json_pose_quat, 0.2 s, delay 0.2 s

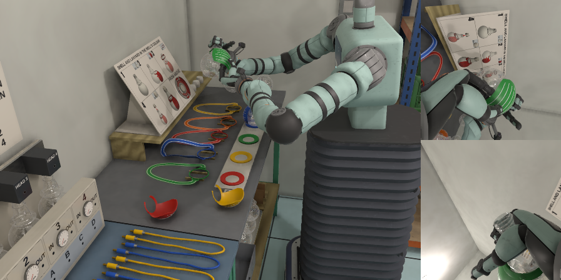R 497 -61 1227, -31 71 64, 94 13 32, 22, tips 6 -7 104, 17 29 62, 5 26 64. L 468 13 1159, 18 -81 56, -82 19 54, 10, tips 12 -25 104, 17 -48 106, 1 -47 105. Base. Camera 270 1400 1596, 17 -87 -47, -98 -17 -5
{"right": {"position": [0.497, -0.061, 1.227], "rotation": [0.637, -0.152, -0.397, -0.643], "gripper": 0.022, "thumb": [0.006, -0.007, 0.104], "index": [0.017, 0.029, 0.062], "middle": [0.005, 0.026, 0.064]}, "left": {"position": [0.468, 0.013, 1.159], "rotation": [0.758, 0.445, -0.150, 0.452], "gripper": 0.010, "thumb": [0.012, -0.025, 0.104], "index": [0.017, -0.048, 0.106], "middle": [0.001, -0.047, 0.105]}, "base": [0.000, 0.000, 0.000]}

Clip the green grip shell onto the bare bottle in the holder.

{"right": {"position": [0.497, -0.061, 1.228], "rotation": [0.636, -0.149, -0.397, -0.644], "gripper": 0.023, "index": [0.017, 0.030, 0.059], "middle": [0.005, 0.028, 0.059]}, "left": {"position": [0.463, 0.038, 1.143], "rotation": [0.759, 0.444, -0.150, 0.452], "gripper": 0.009, "thumb": [0.012, -0.028, 0.104], "index": [0.017, -0.049, 0.105], "middle": [0.002, -0.049, 0.105]}}
